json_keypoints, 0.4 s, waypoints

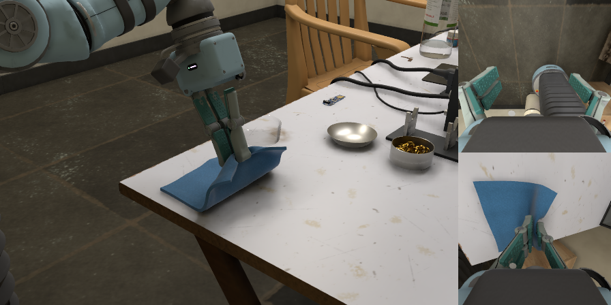R 398 -417 60, 0 -43 -90, 2 -90 43, 7. L 552 212 250, 0 0 -100, 0 -100 0, 120. Camera -106 -857 395, 66 59 -45, 67 -74 0
{"right": {"points": [397.8, -365.5, 168.3, 397.3, -404.9, 54.2, 397.8, -429.2, 65.7]}, "left": {"points": [552.3, 211.4, 369.5, 552.1, 141.6, 249.4, 552.2, 281.6, 249.6]}}

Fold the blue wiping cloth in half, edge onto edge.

{"right": {"points": [398.7, -318.0, 154.8, 396.8, -378.0, 50.1, 397.0, -399.4, 65.7]}, "left": {"points": [552.1, 211.8, 369.5, 552.0, 141.9, 249.4, 552.1, 281.9, 249.5]}}
